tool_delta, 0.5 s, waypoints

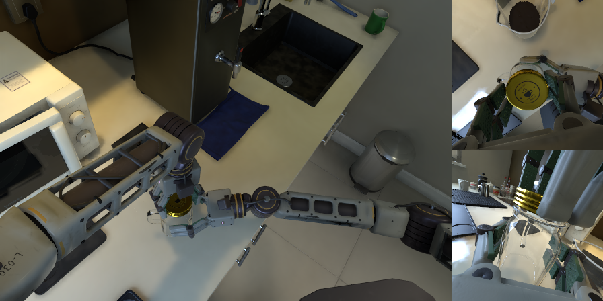R -27 774 346, -98 14 -13, -13 0 99, 79. L -22 698 347, 1 100 -4, 88 0 48, 71. Camera 876, 11 81 58, 99 -13 0

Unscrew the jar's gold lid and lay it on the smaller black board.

R500499500486500501483 L499500498497500437484
